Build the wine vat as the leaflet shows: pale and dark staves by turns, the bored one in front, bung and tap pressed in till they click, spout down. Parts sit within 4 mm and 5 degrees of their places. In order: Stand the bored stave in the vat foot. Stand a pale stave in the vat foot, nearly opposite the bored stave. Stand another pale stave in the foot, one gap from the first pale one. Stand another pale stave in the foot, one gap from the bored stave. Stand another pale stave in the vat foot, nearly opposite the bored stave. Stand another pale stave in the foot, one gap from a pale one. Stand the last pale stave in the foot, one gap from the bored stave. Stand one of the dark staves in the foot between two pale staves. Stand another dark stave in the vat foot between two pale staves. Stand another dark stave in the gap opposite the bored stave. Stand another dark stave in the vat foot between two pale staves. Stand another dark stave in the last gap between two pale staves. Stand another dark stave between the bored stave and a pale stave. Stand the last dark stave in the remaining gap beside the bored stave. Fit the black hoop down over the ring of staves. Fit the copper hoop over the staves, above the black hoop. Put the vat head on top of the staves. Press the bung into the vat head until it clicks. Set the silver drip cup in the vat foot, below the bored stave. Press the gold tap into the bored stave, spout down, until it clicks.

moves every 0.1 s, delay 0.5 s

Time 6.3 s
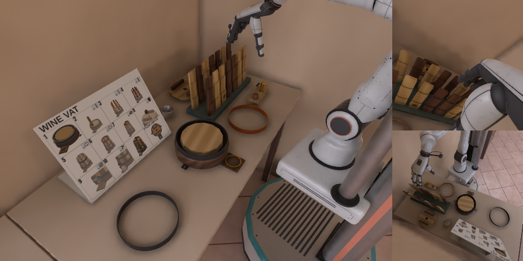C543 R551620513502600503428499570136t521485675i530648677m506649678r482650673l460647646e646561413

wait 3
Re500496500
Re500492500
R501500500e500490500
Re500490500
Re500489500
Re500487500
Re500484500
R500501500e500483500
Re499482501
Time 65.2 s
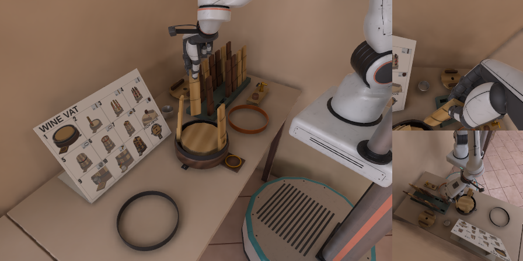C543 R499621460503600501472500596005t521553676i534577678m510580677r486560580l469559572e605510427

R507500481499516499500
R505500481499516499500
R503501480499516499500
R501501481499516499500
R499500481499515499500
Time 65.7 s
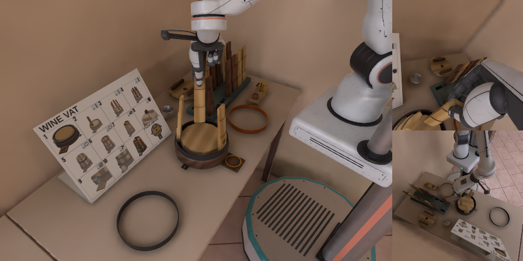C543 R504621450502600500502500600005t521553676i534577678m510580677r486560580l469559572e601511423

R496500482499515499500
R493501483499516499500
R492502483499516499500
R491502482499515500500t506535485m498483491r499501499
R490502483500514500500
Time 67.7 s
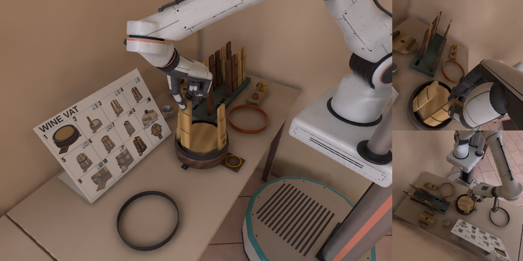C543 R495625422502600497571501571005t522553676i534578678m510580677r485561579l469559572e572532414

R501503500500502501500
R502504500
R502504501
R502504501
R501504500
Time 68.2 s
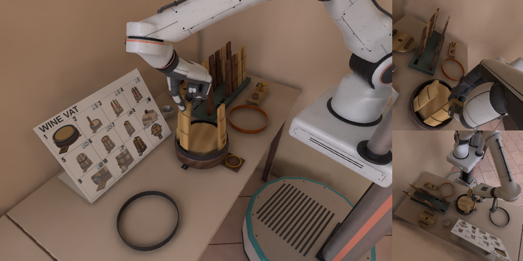C543 R494627422500600497574502567005t522553676i534578678m510580677r485561579l469559572e571533414

R502504500
R502504500
R502504500500500501500
R501504500
R501502500
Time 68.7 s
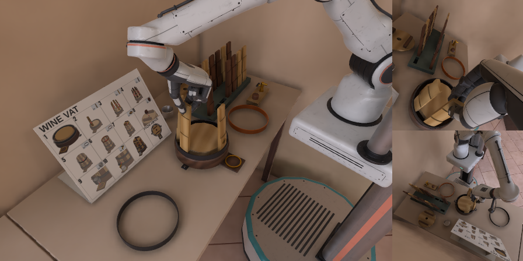C543 R494630422500600497575502566005t522553676i534578678m510580677r485561579l469559572e571533414

R501501500
R501500500
hold
hold
hold
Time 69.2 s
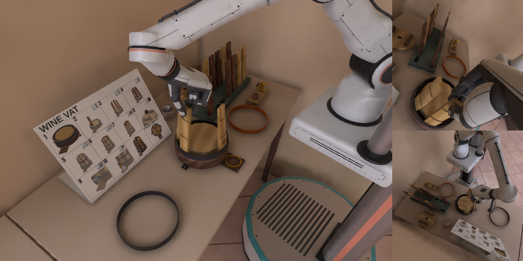C543 R494633422499600497575503566005t522553676i534578678m510580677r485561579l469559572e570534414

R501500501
R500502501
R501502500
R501502500
R502501500
R501499500
hold
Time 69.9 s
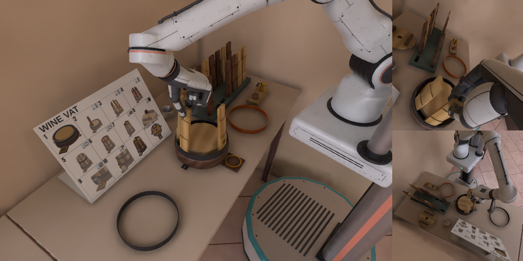C543 R494633422499600497575503566005t522553676i534578678m510580677r485561579l469559572e570534414

Rt507535485i495481492
R502499500
hold
hold
Rt506532487i496483493m498485492
Rt503515495i498492497m499493497
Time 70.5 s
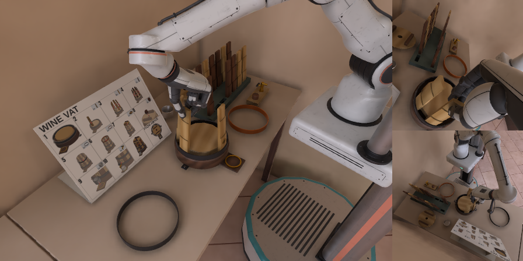C543 R494634422499600497575503566005t522553676i534578678m510580677r485561579l469559572e570535414

Rt500499500i500501500m501500500
Rt500499500m501501500
Rt500499500i500502500m500502500
Rt500499500i500502500m500502500
Rt500497500i500504500m500504500
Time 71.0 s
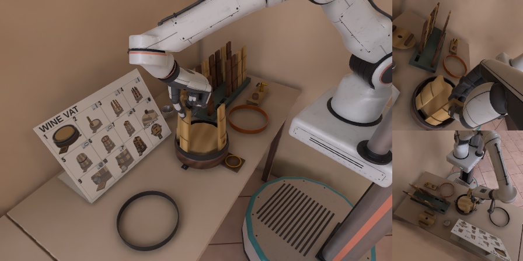C543 R494634422499600497575503566005t522552676i534578678m509580677r485561579l469559572e570534414

Rt500491500i500511500m500509500r500500504l501498505
Rm499509500r500498505l500498504
Rm499506500r501497510l501497508
Rr500499506l500499505
Ri500500499r500500505l500500504
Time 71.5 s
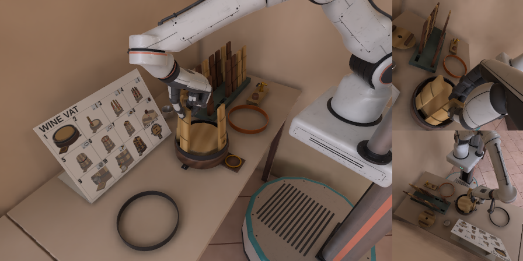C543 R494634422499600497575503566011t522549677i534581679m510582678r485561579l469559572e570534414

Rt500501500r500500503l500500502
R501497500t500497500i500504500m500503500r500499504l501500502
R502493500l501500502
R502488500i500503500m500503500l501500502
R502485501r500500501
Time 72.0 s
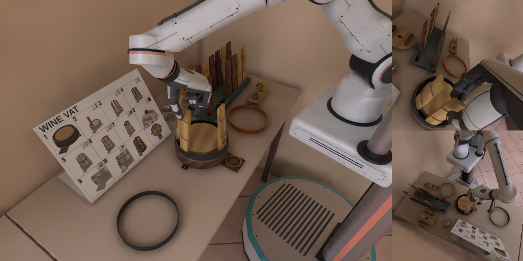C543 R494634422499600497575503566029t521541677i534591679m509592678r486558589l469556580e570534414

R502484501l500499501
R502483501
R502485501500500499500
R501488501
R501491500
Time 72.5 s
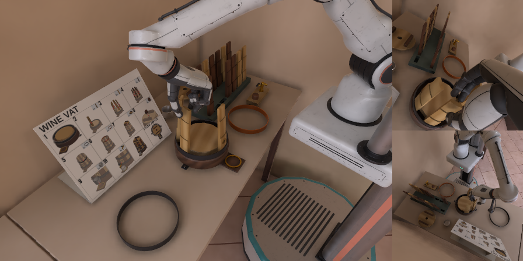C543 R494631422499600497575503567036t521538677i534595678m509595678r486557593l470556584e571533414

R501492500
R501495500
hold
R501499500
hold
